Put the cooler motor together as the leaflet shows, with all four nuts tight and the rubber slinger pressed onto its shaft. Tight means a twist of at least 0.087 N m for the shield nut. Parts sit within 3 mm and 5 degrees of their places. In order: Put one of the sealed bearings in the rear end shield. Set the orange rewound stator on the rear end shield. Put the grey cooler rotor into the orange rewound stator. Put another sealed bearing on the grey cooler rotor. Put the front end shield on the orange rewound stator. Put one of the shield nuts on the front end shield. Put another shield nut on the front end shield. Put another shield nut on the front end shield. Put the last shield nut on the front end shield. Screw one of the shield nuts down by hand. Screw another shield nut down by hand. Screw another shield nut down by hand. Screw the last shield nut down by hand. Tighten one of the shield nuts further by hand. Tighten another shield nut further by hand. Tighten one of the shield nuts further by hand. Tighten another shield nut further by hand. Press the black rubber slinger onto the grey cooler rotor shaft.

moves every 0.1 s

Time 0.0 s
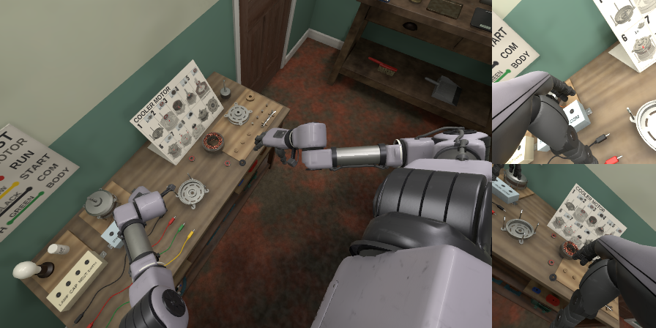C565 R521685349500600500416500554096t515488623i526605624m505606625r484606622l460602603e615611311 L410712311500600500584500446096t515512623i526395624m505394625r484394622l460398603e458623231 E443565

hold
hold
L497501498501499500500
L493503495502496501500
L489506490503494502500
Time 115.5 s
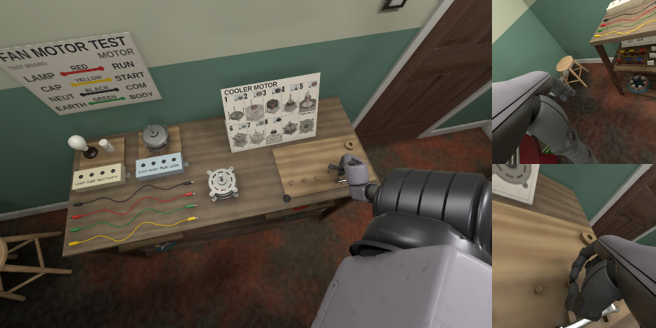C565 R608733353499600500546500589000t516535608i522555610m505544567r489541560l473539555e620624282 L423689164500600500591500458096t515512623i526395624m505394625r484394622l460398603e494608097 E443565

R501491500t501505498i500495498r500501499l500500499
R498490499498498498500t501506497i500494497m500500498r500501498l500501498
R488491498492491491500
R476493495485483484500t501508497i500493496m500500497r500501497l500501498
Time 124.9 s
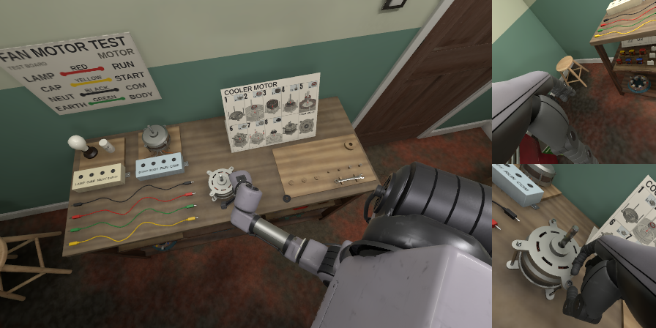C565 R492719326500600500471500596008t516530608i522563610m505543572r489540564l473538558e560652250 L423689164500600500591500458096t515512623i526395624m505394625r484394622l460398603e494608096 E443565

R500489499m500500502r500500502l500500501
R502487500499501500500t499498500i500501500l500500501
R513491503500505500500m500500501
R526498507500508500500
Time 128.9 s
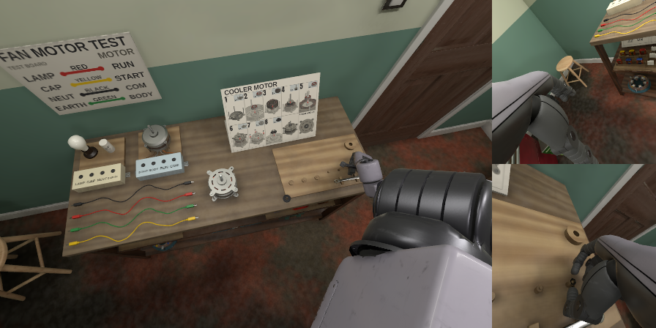C565 R620734356500600500546500589010t515528608i522564610m505544574r489540566l473538559e621622285 L423689164500600500591500458096t515512623i526395624m505394625r484394622l460398603e494608097 E443565

hold
Rt501502500i500498500
Rt501506500i500495500
hold
Ri500495500
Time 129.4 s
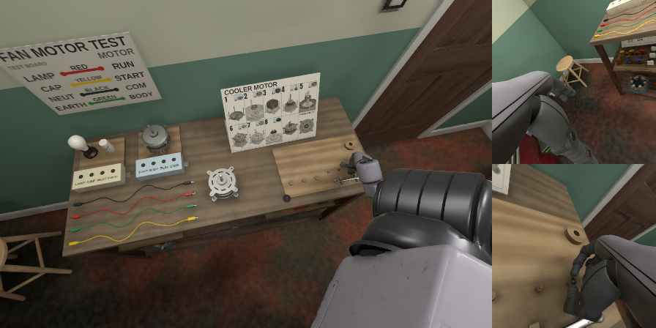C565 R620734355500600500546500589004t516533608i522560610m505544574r489540566l473538559e621622285 L423689164500600500591500458096t515512623i526395624m505394625r484394622l460398603e494608097 E443565

Ri500495500
Rt499501500i499495500
Rt499502500i499495500
Rt500503500i500499500
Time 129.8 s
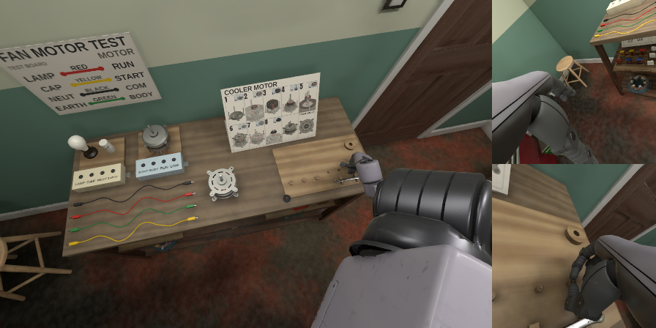C565 R620734355500600500546500589000t515535608i522555610m505544574r489540566l473538559e621622285 L423689164500600500591500458096t515512623i526395624m505394625r484394622l460398603e494608097 E443565

Rt501501499i500498498
Rt501503498i500496497m500500497r500500498l500500498
Rr500500497
Rt501504499i500495498m500500497l500500497
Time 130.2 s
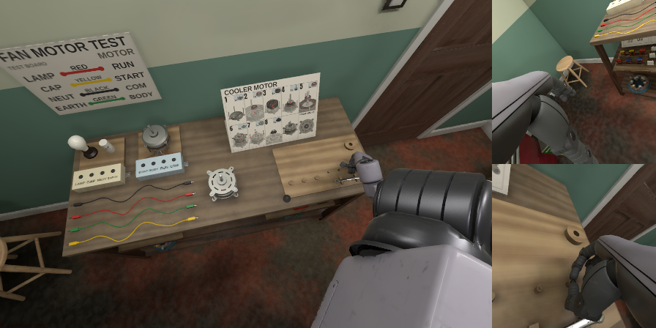C565 R620734356500600500546500589000t516535608i522555609m505544572r489540564l473538558e621622285 L423689164500600500591500458096t515512623i526395624m505394625r484394622l460398603e494608096 E443565

Rt501504498i500495497m500500497r500500497
Rt501505498i500494497m500500497r500500497l500500498
Rt501506498i500493497m500500497l500500498
Ri500493496m500500497r500500497l500500498
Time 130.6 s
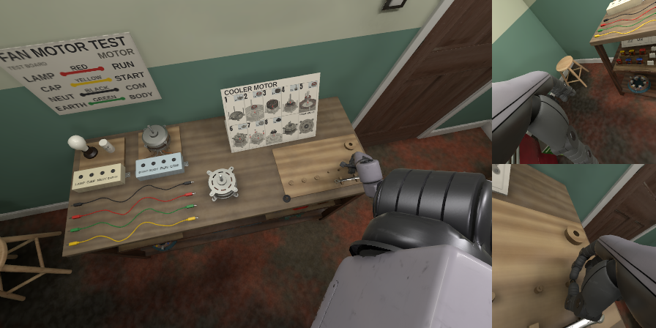C565 R620734356500600500546500589000t516535608i522555610m505544569r489540561l473538555e621622285 L423689164500600500591500458096t515512623i526395624m505394625r484394622l460398603e494608096 E443565

hold
R500500500m500500497r500501497l500501498
R500497500
R500493500m500500497r500501498l500501498
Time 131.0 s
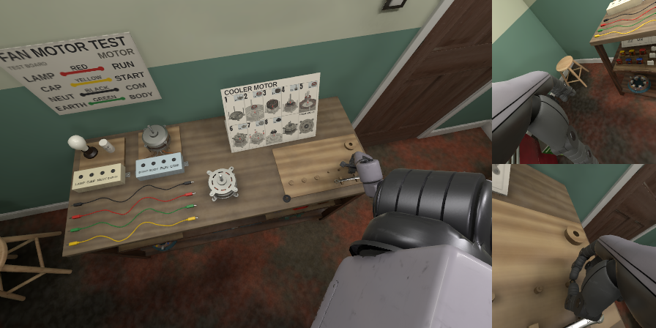C565 R620733356500600500546500589000t516535608i522554610m505544565r488541558l473538553e621622285 L423689164500600500591500458096t515512623i526395624m505394625r484394622l460398603e494608097 E443565

R500490500
R500488499500499500500
R499481496499497496500t501507497m500501499r500501499l500501499
R498475489496493491500
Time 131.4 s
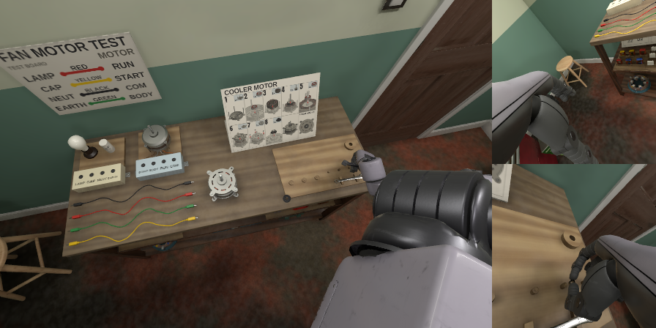C565 R620728355503600499544500590000t516535609i522554610m505544563r488542556l473539552e626615286 L423689164500600500591500458096t515512623i526395624m505394625r484394622l460398603e494608096 E443565

R493481477491486483500
R488492466485479476500
R482502461480477475500
R478508462478477477500
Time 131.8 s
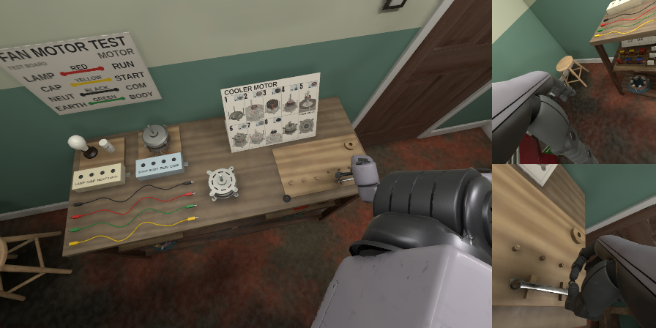C565 R617723342534593485520508598000t515535609i521554610m505545563r488542556l472540551e628613283 L423689164500600500591500458096t515512623i526395624m505394625r484394622l460398603e494608097 E443565

R472511464475477480500
R466512465473476483500
R461511469471475486500
R457510471469474489500
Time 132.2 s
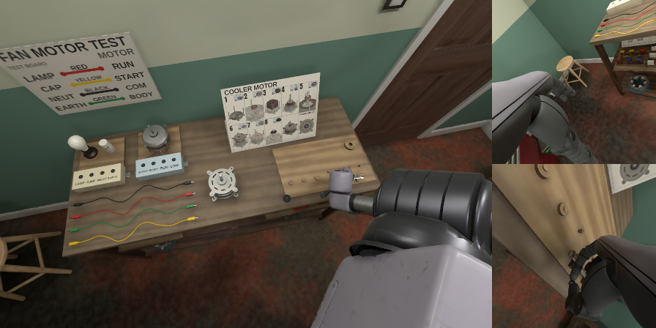C565 R604726326564571471492544590000t515535609i521554610m505545563r488542556l472540551e618627273 L423689164500600500591500458096t515512623i526395624m505394625r484394622l460398603e494608097 E443565

R453508475469473492500
R450506478469472494500
R447503482469471497500
R445501485470471500500
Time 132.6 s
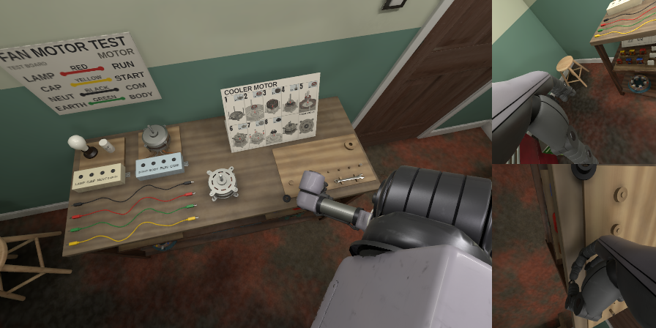C565 R584728317581552474467578553000t515535609i521554610m505545563r488542556l472540551e601641269 L423689164500600500591500458096t515512623i526395624m505394625r484394622l460398603e494608097 E443565

R445499489472471503500
R446498492473471504500
R446497495474471506500
R444496496475471507500
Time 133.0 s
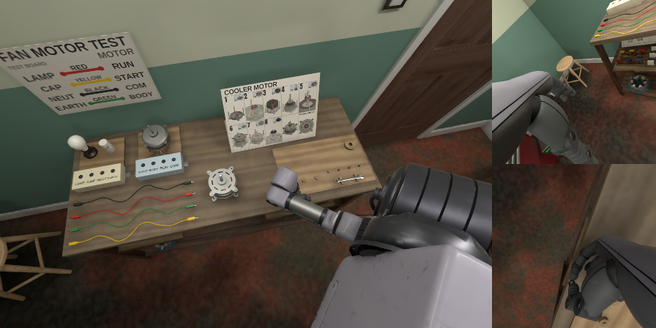C565 R561727313586549491450587500000t515535609i521554610m505545563r488542556l472540551e582650268 L423689164500600500591500458096t515512623i526395624m505394625r484394622l460398603e494608097 E443565

R446494498477472508500
R447493499478472510500
R447492501479472511500
R447492502480472511500
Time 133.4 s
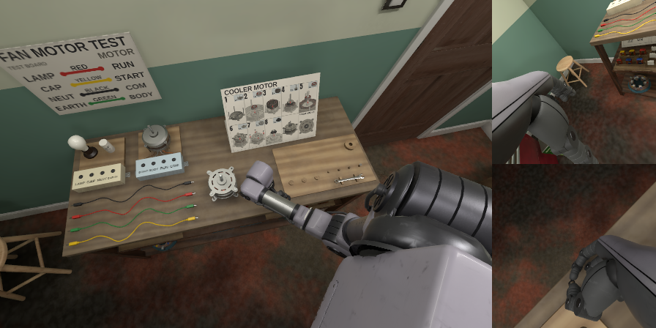C565 R537725314579561508450572452000t515535609i521554610m505545563r488542556l472540551e563653271 L423689164500600500591500458096t515512623i526395624m505394625r484394622l460398603e494608097 E443565

R447491503481472512500
R448489503481473513500
R449489503482473514500
R449488505483473514500
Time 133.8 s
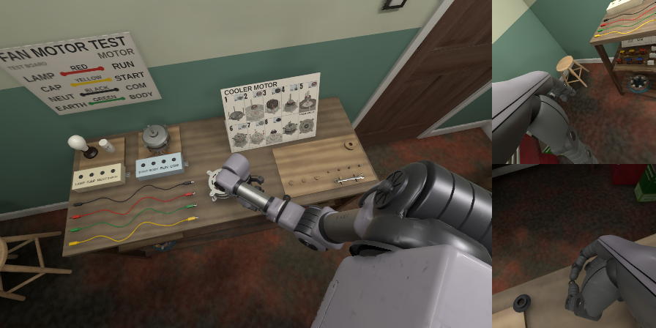C565 R514721315560578518466545417000t515535609i521554610m505545563r488542556l472540551e545652276 L423689164500600500591500458096t515512623i526395624m505394625r484394622l460398603e494608097 E443565

R450488505484473515500
R449487505484473516500
R451487504485474516500
R451487504485474516500
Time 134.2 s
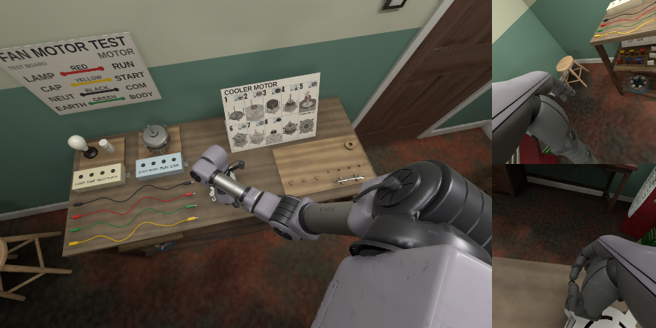C565 R492717317533593517496519402000t515535609i521554610m505545563r488542556l472540551e529648282 L423689164500600500591500458096t515512623i526395624m505394625r484394622l460398603e494608097 E443565

R449487504485472518500
R451489504486473518500
R460496503488478515500
R472502503492485511500
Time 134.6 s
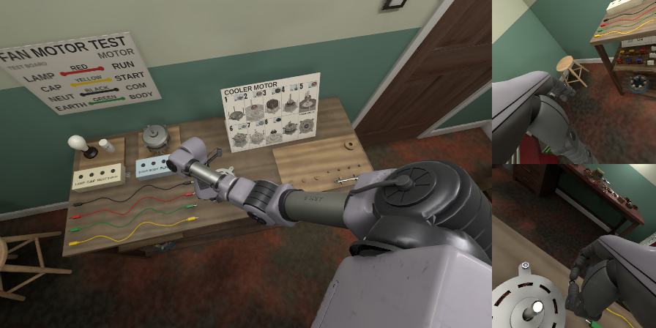C565 R470713318505600504531502405000t515535609i521554610m505545563r488542556l472540551e512637290 L423689164500600500591500458096t515512623i526395624m505394625r484394622l460398603e494608097 E443565

R487503502496492505500
R496502500499497502500
hold
hold
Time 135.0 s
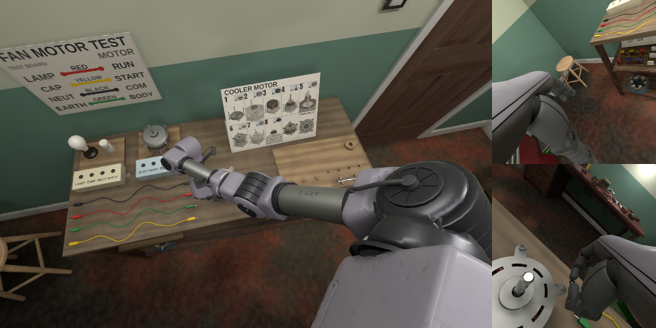C565 R466714318500600500538500407000t515535609i521554610m505545563r488542556l472540551e508634292 L423689164500600500591500458096t515512623i526395624m505394625r484394622l460398603e494608097 E443565

R501503504
R502506507
R501506506
R500505502t502507496i499494497r500501500
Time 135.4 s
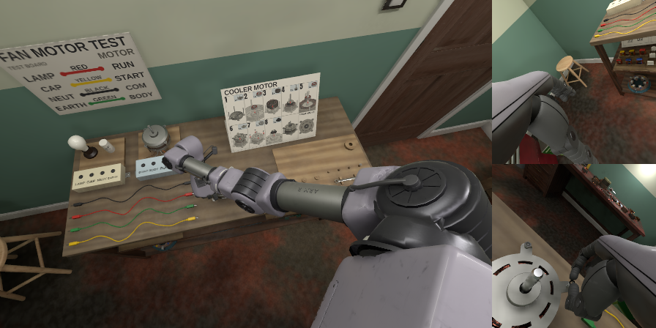C565 R467716320500600501537501407000t515535609i521554610m505545563r488542556l472540551e506631295 L423689164500600500591500458096t515512623i526395624m505394625r484394622l460398603e494608097 E443565

R500504499
hold
R500500500
hold
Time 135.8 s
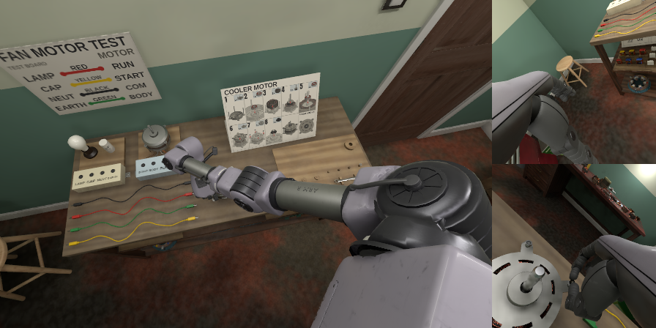C565 R467717320500600501537501407000t515536608i522555610m505545563r488543556l472540551e506631295 L423689164500600500591500458096t515512623i526395624m505394625r484394622l460398603e494608097 E443565

hold
hold
R501501499
R501502498
R500503498
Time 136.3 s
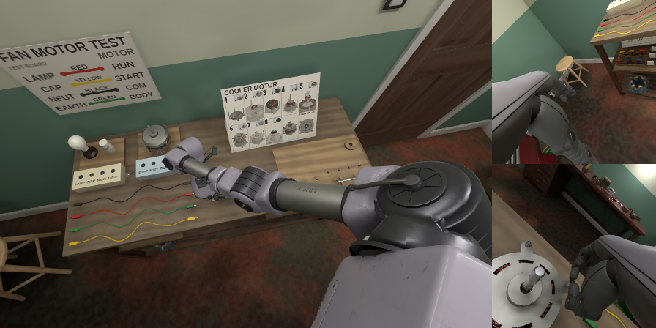C565 R467717320500600501537501407000t515536608i522555610m505545563r488543556l472540551e506631295 L423689164500600500591500458096t515512623i526395624m505394625r484394622l460398603e494608097 E443565

R499502499
R499501499
hold
R500502499
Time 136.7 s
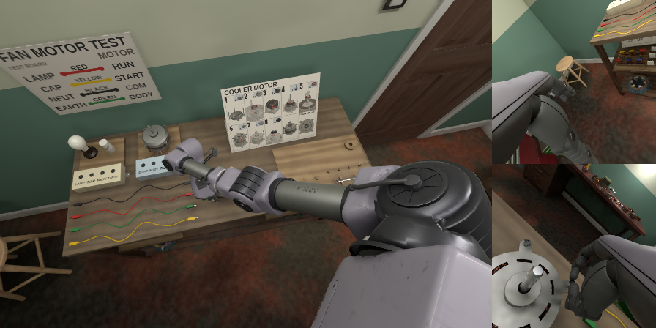C565 R467718319500600501537501407000t515536608i522555610m505545563r488543556l472540551e505631295 L423689164500600500591500458096t515512623i526395624m505394625r484394622l460398603e494608097 E443565

hold
hold
R501501499
R501501500
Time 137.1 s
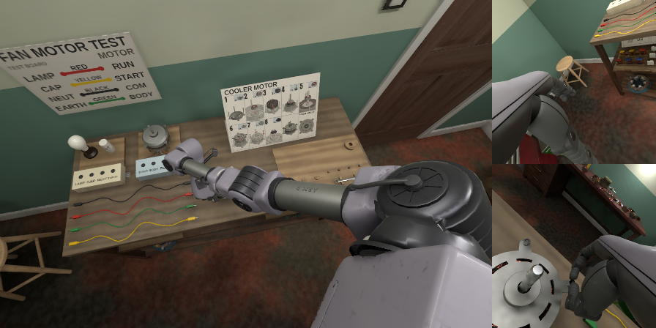C565 R467718319500600501537501407000t515536608i522555610m505545563r488543556l472540551e505630295 L423689164500600500591500458096t515512623i526395624m505394625r484394622l460398603e494608097 E443565

R500501500
R500501501t500505498i499495497l500501499
hold
R500501500i500496498
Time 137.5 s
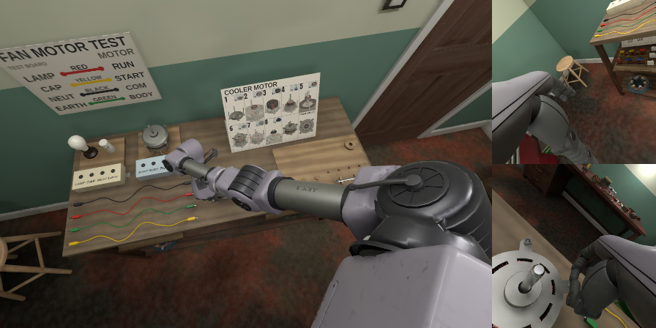C565 R467719319500600501537501407000t516540606i521550608m505545563r488543556l472540550e505630295 L423689164500600500591500458096t515512623i526395624m505394625r484394622l460398603e494608097 E443565

R499502500500501500500i500495498
R499501500500506500500
R499500501500511500500t501504499
R501501500500513500500
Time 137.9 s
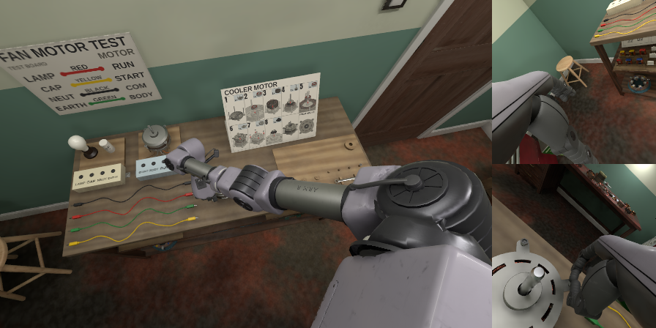C565 R467719319500600501530501404000t515540606i521549608m505545563r488543556l472541550e506631296 L423689164500600500591500458096t515512623i526395624m505394625r484394622l460398603e494608096 E443565

R500501500500516500500
R499502500500529500500i500495497
R499502501500543500500t501504499
R500502501500549501500
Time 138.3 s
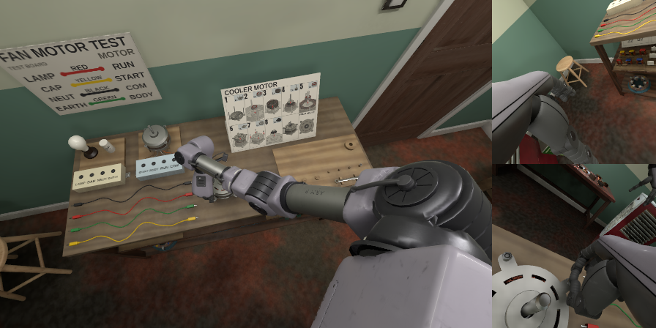C565 R466719320501600501489501401000t516540606i521549608m505545563r488543556l472541550e518639294 L423689164500600500591500458096t515512623i526395624m505394625r484394622l460398603e494608096 E443565

R500502501500551501500
R500502500499551501500
R500502501499551501500
R501502501500551501500
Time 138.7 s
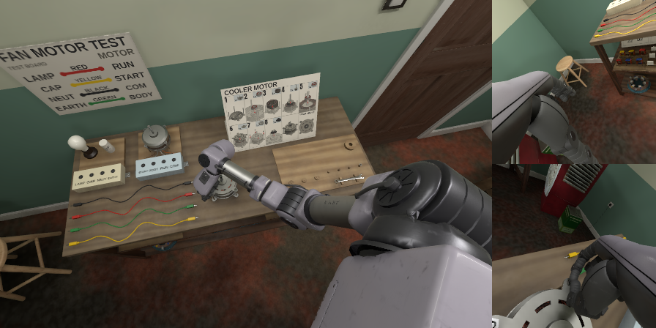C565 R466719320501600500431501428000t516540606i521549608m505545563r488543556l472541550e538649286 L423689164500600500591500458096t515512623i526395624m505394625r484394622l460398603e494608096 E443565

R501502501501551501500
R501502501501551501500
R501502501501552501500
R501502501501552501500
